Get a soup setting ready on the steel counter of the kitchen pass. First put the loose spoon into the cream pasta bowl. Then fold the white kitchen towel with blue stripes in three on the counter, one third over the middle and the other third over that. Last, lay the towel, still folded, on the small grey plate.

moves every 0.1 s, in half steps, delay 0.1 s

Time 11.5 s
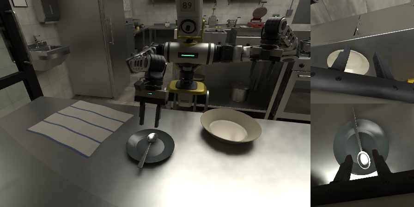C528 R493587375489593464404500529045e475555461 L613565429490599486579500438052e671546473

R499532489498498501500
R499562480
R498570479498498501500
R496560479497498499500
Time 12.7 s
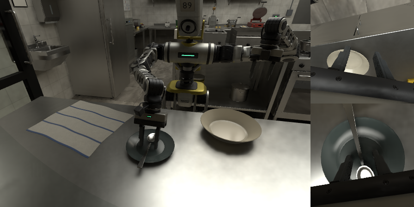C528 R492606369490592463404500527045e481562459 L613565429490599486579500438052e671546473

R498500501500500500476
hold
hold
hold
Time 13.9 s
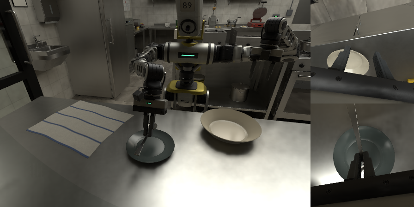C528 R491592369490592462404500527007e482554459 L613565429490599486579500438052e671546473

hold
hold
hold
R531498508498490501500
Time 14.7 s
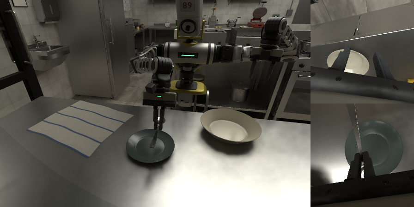C528 R503588372494591459401500514007e480555459 L613565429490599486579500438052e671546473

R607494528496466497500
R607494528496466500500
R610494529496466500500
R608496530495466498500
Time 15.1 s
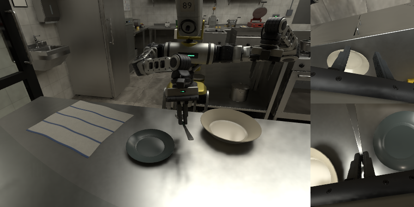C528 R526587378505589456401501489007e483557459 L613565429490599486579500438052e671546473

R607496528495466498500
R606496526495466498500e547510496
R604500527495466498500e547506496
R601512526496474497500e551506498
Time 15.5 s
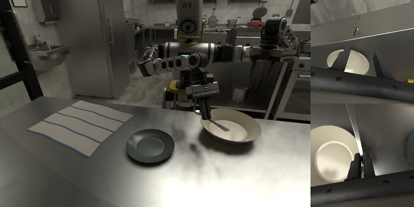C528 R550586384517588455407500464007e492558458 L613565429490599486579500438052e671546473

R594524525497484499500e556508500
R582534523e554516504
R562536515
R535524507
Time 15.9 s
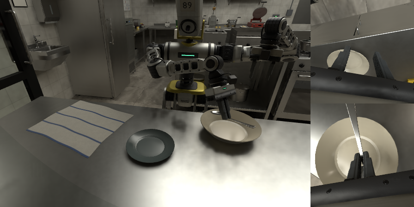C528 R570591389524587456412500452007e503561458 L613565429490599486579500438052e671546473

R511508503
hold
hold
R500518500
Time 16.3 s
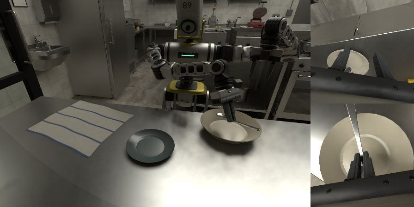C528 R574594390524587456412500452007e506562458 L613565429490599486579500438052e671546473

R500536500
R500546500
R500540500
R500524500
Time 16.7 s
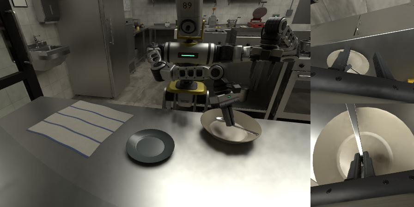C528 R574600390524587456412500452007e506565459 L613565429490599486579500438052e671546473

R500508500
hold
hold
R500500500500500500525
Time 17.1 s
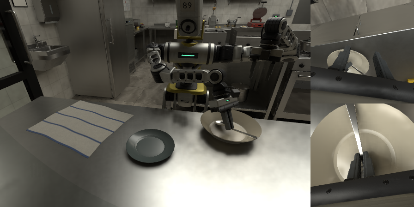C528 R574603390524586456412500452007e505567459 L613565429490599486579500438052e671546473

hold
hold
hold
hold
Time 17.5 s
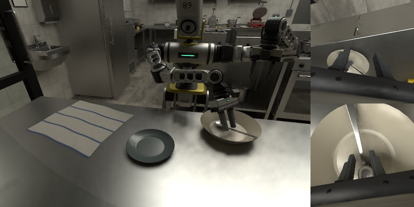C528 R574603390524586456412500452032e505567459 L613565429490599486579500438052e671546473

hold
R493468513
R483436527
R466418534
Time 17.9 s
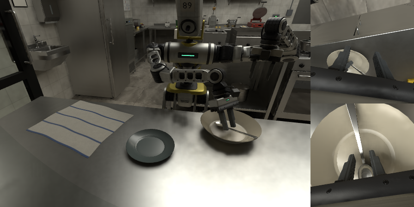C528 R574601391524587456412500452032e504566459 L613566429490599486579500438052e671546473

R450422535500502500500
R426444527500508500500e428490501
R403470517500512500500e416506508
R390490510499514498500e408514514
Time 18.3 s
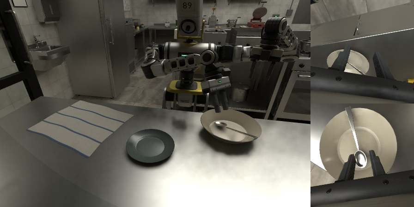C528 R563585398523586455411500454032e492561458 L613566429490599486579500438052e671546473

R387498509497514499500e407518521
R387500509498514501500
R389500508498512501500
R389500508499512498500
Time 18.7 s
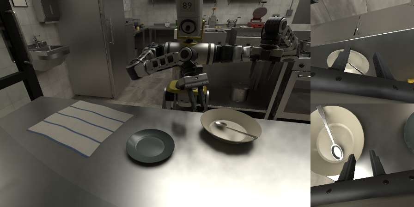C528 R540584400519585451407500464032e472564462 L613565429490599486579500438052e671546473

R387500509499514498500
R389500508498514501500
R390498510498514501497e433514548
R390502510497512499497
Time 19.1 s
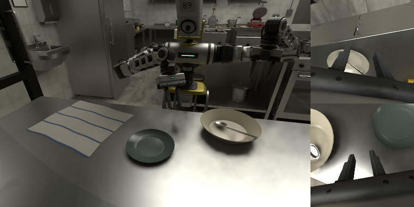C528 R516583402515584448404500473032e455565471 L613565429490599486579500438052e671546473

R390506510497512499500
R391512512500512500500
R394518512500510500500
R394522512500506500500
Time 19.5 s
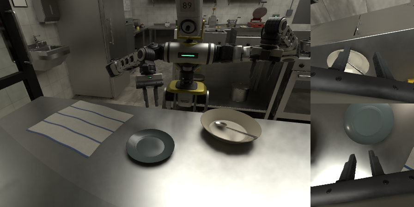C528 R492585404510583445402500482029e442568483 L613565429490599486579500438052e671546473

R395528514500504500500
R396532516500504500500
R400534516500506500500
R413530514
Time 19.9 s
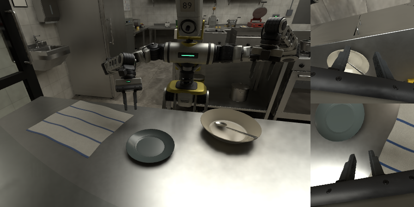C528 R470590408508583445401500485029e432570497 L613565429490599486579500438052e671546473

R431524511500502500500
R461514507500502500500
hold
hold
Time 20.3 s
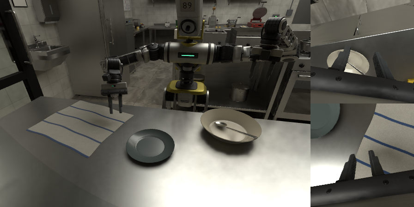C528 R455595410507583445401500488029e428570506 L613565429490599486579500438052e671546473

hold
hold
hold
R498520492500500500495
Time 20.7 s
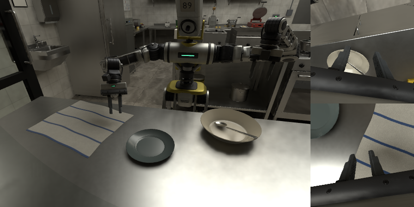C528 R455595410507583445401500488029e428570506 L613565429490599486579500438052e671546473

R497540486500500500491
R497548486
R496542488
R497538495
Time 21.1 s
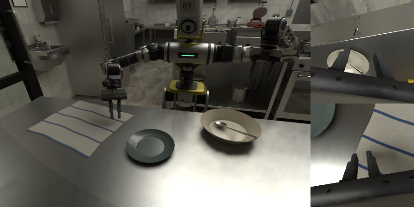C528 R454602408507583445401500488020e429572505 L613565429490599486579500438052e671546473

R499530498
R500518500
hold
hold
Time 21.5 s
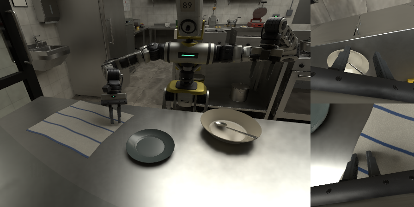C528 R454607407507582444401500488020e430574506 L613565429490599486579500438052e671546473

R500512482500508500500
R499508462498516501500
R497508452497518499500
R495508451497520499500
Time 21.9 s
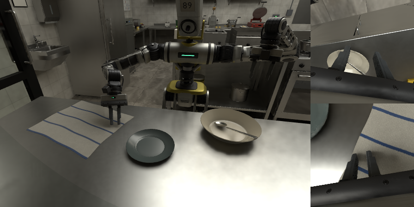C528 R454607403504581442400500493020e431575503 L613565429490599486579500438052e671546473

R493508452496520500500
R491508453496520500500
R490508455496518502500
R490508460496518502500
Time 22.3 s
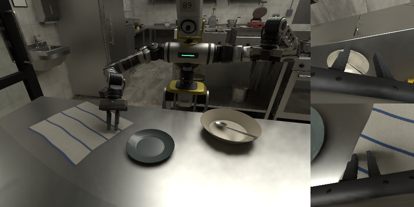C528 R453606393496579439400500507020e435576495 L613565429490599486579500438052e671546473

R493508474
R496508488
hold
hold
